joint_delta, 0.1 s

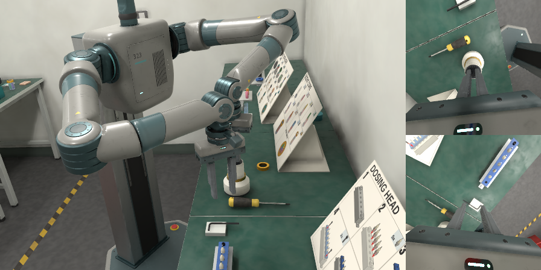R joints 78 43 -82 112 -99 93 -79, 562 -206 168, 0 0 -100, -55 -84 0, 44. L joints 98 12 -114 116 91 -72 28, 457 17 138, -3 10 -99, -96 -29 0, 12. Torso joints 767. Base. Camera 1086 -921 780, -57 70 -44, 80 60 -9

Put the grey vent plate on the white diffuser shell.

L497500497500495502501488 B500500500
